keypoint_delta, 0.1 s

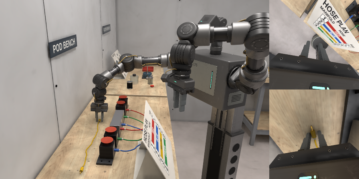R -239 717 1422, -3 100 0, 100 3 -3, 25. L 176 357 826, 0 100 0, -42 0 91, 28. Base. Camera 733, 0 33 94, 100 0 0

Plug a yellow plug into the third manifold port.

R500500500525501499476499501 L500500500 B500500500
